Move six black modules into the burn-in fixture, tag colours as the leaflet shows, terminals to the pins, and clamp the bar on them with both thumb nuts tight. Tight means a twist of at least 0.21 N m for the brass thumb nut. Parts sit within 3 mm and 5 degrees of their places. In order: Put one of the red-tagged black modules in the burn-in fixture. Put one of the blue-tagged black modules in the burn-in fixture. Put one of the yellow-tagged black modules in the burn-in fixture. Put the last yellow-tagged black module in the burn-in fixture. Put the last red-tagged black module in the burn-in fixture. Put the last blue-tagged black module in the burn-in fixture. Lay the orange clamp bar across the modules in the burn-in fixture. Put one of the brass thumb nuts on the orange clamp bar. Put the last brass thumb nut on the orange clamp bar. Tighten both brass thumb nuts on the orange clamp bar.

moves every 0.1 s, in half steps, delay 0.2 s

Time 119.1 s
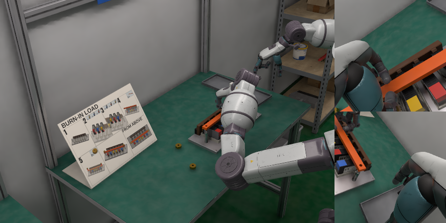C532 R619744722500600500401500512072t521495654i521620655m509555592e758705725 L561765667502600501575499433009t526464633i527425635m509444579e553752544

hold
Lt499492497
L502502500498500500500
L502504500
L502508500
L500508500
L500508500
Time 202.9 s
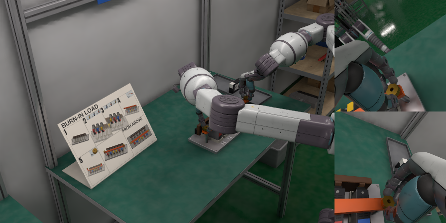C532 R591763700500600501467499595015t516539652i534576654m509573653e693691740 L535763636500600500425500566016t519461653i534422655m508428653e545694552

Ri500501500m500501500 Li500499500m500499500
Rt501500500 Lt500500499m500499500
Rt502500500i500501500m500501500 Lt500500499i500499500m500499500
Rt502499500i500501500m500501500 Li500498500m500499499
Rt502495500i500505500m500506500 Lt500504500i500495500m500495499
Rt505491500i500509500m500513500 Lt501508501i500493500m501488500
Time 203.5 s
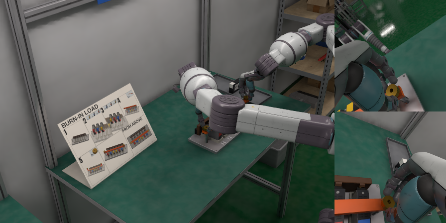C532 R591763700500600501468499595019t514537652i534578654m509575653e692691740 L535763635500600500425500566021t519464653i534421655m508425654e545693552

Rt506491501m500513501 Lt502508501m501487501
Rt504496501i500504501m500506501 Lt502504500m501493501
Lm500499501
Lt500499500i499500500
R500496500498494500500 L500496500500492500500
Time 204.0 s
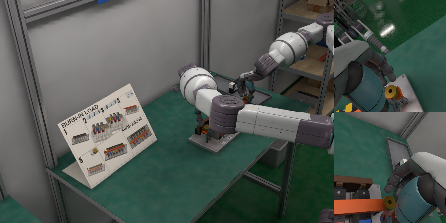C532 R591763699500600501467500595040t520527653i534587654m509588654e692691740 L535763635500600500425500566039t521472653i534413655m509412654e545693552

R500488500500480500500 L500490500500480500500
R502486500500462500500 L500488500500462500500e494498480
R502492500500444500500 L502492500500444500500e492500462
R502500500498428500500 L500500498502426500500e486504444
R500506500498414502500 L500504500502416500500
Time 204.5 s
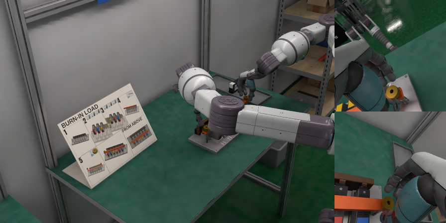C532 R591761699501600500454500589039t521528653i534587655m509587654e698692740 L535761635500600499416500554038t521471653i533413655m509413654e544693550

R500510500498420502500t501505500i500495500m500497501 L500510498502420498500t500497500i500504500m500503500e486510426
R500506502498438504500t501509500i500491500m500494501 L498508500502438498500t500493500i500507500m500507500
R500506502498462504500t501511500i500489500m500491500 L498506500502462498500t500491500i500510500m500510500
R500504502498484502500t500505500i500493500m500494500 L500504500502484498500t500490500i500505500m500506500
R500502502t500499500i500498500m500494500 Lt500502500i500506500m500505500
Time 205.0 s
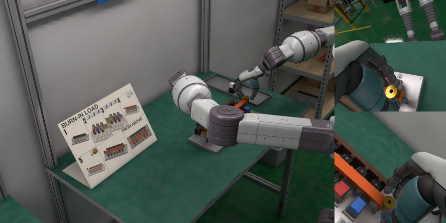C532 R591762699501600501410500543030t521533653i534583655m509584655e718698739 L535762635499600499400499492031t521468653i533417655m509416655e541694535

Rt500505499i499495499m500498499 Lt501496499i500503499m500502499
Rt501516495i498490497m500494497 Lt502485496i499508498m500507497
Rt502522493i498488496m500492496 Lt503474492i498511496m500510495
R500502500500504500500t502520494 L500500500502504500500t503472490i498513495m499512495
R500500500500524500500i498488496 L502500500500524500500t503472490i498514495m499513495
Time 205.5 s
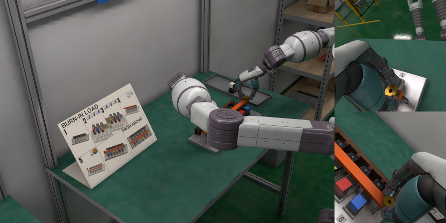C532 R591763700500600500407500536019t522537653i534577655m509577654e721699738 L535763635500600499401500485020t521464653i534423655m509423654e541695532

R500500500500550500500t501520494 L502500502500550500500e506500552
R500502500500574500500t502522493i497487496m499491496e422474508 L502500502500576500500e512492572
R500502502500590498500t505526491i497486495m499489495 L502500500498590500500t501473491
R500500502502590498500t507526491i497485495m499488495 L502500500498588502500e516488570
R500500502504578498500t510526491e396472502 L500500500498578502500t495474490m500508496
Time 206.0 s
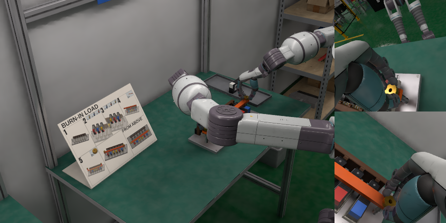C532 R591763699500600499423500564016t518539652i535575655m509577654e713697740 L535763635500600501402500517016t525462653i534425654m508426653e542695540

R502498502504548498500m500489496 L500498498498550502500
R502498502502520496500t515524492i496487495m500491496 Lt489477491i497516495m501506497
Rt515522493i496487495m500494498 L500498496498506502500
Rt514521494i496487496m500497499 Lt486477491
Rt514519495i497488496m500498499 L500498496
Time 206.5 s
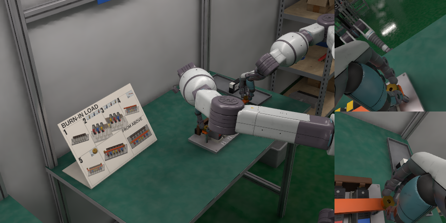C532 R591763700499600500467500594013t514540652i535575655m508572652e694692740 L535763636500600500424500565013t532459652i534423655m507428653e544694552

Rt512515496i498490497m500498499 Lt493482494i498513496m501505498
Rt504506499i499496499m500499500 Lt495493498i499505498m500502499
R496500498t499500500i500500499m500499500 Lt500501500i500499500m500499500
Ri500501500m500501500
Rt501500500 L498498496t499500500i500499500m500498500
Rt502499500i500501500m500501500 Lt499500500i500499500m500499500
